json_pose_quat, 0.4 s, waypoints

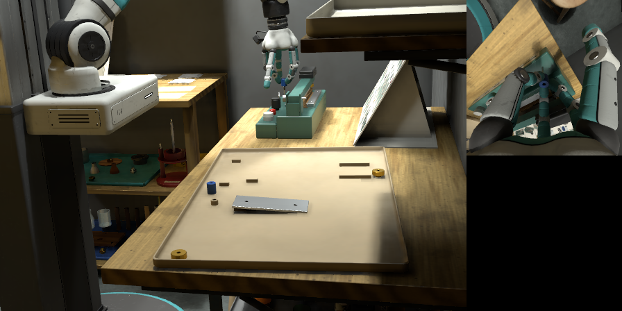R 441 529 99, 7 1 -100, 100 0 7, 12, tips 0 -13 146, 89 -29 145, 8 11 146, -9 12 146, -100 -33 140. Base. Camera 762 -1355 438, -24 93 -29, 97 23 -6
{"arm": {"position": [0.441, 0.529, 0.099], "rotation": [0.022, 0.707, 0.706, 0.029], "gripper": 0.012, "thumb": [0.000, -0.013, 0.146], "index": [0.089, -0.029, 0.145], "middle": [0.008, 0.011, 0.146], "ring": [-0.009, 0.012, 0.146], "little": [-0.100, -0.033, 0.140]}, "base": [0.000, 0.000, 0.000]}

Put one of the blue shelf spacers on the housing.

{"arm": {"position": [0.441, 0.530, 0.093], "gripper": 0.000, "thumb": [0.000, 0.002, 0.137], "middle": [-0.002, 0.001, 0.138], "ring": [0.001, 0.002, 0.138]}}
